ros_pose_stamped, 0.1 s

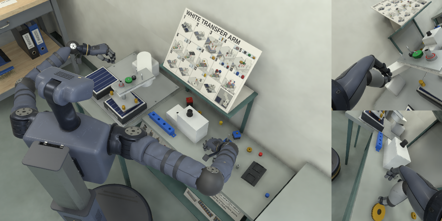R 272 -527 820, 0 1 -100, 83 56 1, 60, tips 15 9 124, 24 84 125, 6 84 125, -10 40 66, -21 39 60. L 652 83 987, 20 -48 -86, -32 79 -52, 0, tips 15 -41 124, 23 -50 125, 7 -50 125, -10 -41 61, -22 -40 55. Base. Camera -496 -497 2101, 61 15 -78, 22 -98 -2
right_pose: {position: {x: 0.2722, y: -0.5274, z: 0.8197}, orientation: {x: -0.468, y: -0.884, z: -0.005, w: 0.001}}
right_gripper: {position: 0.0604}
right_thumb: {thumb_x: 0.0152, thumb_y: 0.0090, thumb_z: 0.1243}
right_index: {index_x: 0.0239, index_y: 0.0844, index_z: 0.1255}
right_middle: {middle_x: 0.0063, middle_y: 0.0844, middle_z: 0.1251}
right_ring: {ring_x: -0.0098, ring_y: 0.0401, ring_z: 0.0661}
right_little: {little_x: -0.0210, little_y: 0.0390, little_z: 0.0597}
left_pose: {position: {x: 0.6517, y: 0.0830, z: 0.9867}, orientation: {x: -0.184, y: 0.946, z: -0.262, w: 0.052}}
left_gripper: {position: 0.0000}
left_thumb: {thumb_x: 0.0149, thumb_y: -0.0410, thumb_z: 0.1241}
left_index: {index_x: 0.0232, index_y: -0.0501, index_z: 0.1250}
left_middle: {middle_x: 0.0067, middle_y: -0.0500, middle_z: 0.1251}
left_ring: {ring_x: -0.0097, ring_y: -0.0407, ring_z: 0.0609}
left_little: {little_x: -0.0215, little_y: -0.0403, little_z: 0.0553}
base: {forward: 0.0000, left: 0.0000, turn_left: 0.000}

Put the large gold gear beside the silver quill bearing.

right_pose: {position: {x: 0.2604, y: -0.5754, z: 0.8045}, orientation: {x: -0.483, y: -0.875, z: 0.001, w: 0.001}}
right_thumb: {thumb_x: 0.0153, thumb_y: 0.0091, thumb_z: 0.1243}
right_index: {index_x: 0.0238, index_y: 0.0846, index_z: 0.1255}
right_middle: {middle_x: 0.0062, middle_y: 0.0846, middle_z: 0.1248}
right_ring: {ring_x: -0.0098, ring_y: 0.0404, ring_z: 0.0655}
right_little: {little_x: -0.0208, little_y: 0.0389, little_z: 0.0597}
left_pose: {position: {x: 0.6518, y: 0.0831, z: 0.9867}, orientation: {x: -0.184, y: 0.946, z: -0.262, w: 0.053}}
left_thumb: {thumb_x: 0.0152, thumb_y: -0.0447, thumb_z: 0.1230}
left_index: {index_x: 0.0227, index_y: -0.0480, index_z: 0.1242}
left_middle: {middle_x: 0.0065, middle_y: -0.0483, middle_z: 0.1243}
left_ring: {ring_x: -0.0098, ring_y: -0.0404, ring_z: 0.0615}
left_little: {little_x: -0.0213, little_y: -0.0403, little_z: 0.0552}
base: {forward: 0.0000, left: -0.0001, turn_left: 0.000}
